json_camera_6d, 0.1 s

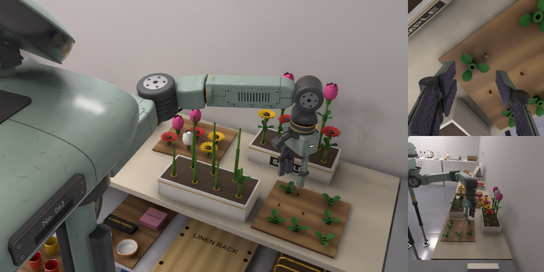R 238 105 1178, -4 83 55, 47 50 -72, 52. Base. Camera 799, 4 -83 -55
{"arm": {"position": [0.238, 0.105, 1.178], "rotation": [0.879, -0.234, 0.415, 0.475, 0.500, -0.724], "gripper": 0.052}, "base": [0.000, 0.000, 0.000]}

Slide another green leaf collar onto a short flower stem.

{"arm": {"position": [0.237, 0.113, 1.184], "rotation": [0.879, -0.237, 0.415, 0.476, 0.500, -0.723], "gripper": 0.052}, "base": [0.000, 0.000, 0.000]}
